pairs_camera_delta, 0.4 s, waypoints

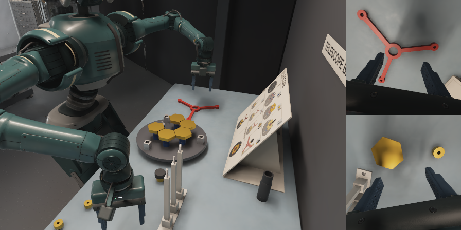R -120 255 585, -1 87 49, -98 8 -17, 78. L 140 -131 1177, -1 87 50, 99 9 -13, 69. Base. Camera 1382, 1 -87 -50

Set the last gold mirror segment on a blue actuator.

R: position x=+26 y=+23 z=-24 rotation rx=-0.5 ry=+0.0 rz=-0.1 | L: position x=+0 y=+0 z=+0 | base forward=+0 left=+0 turn_left=+0.0
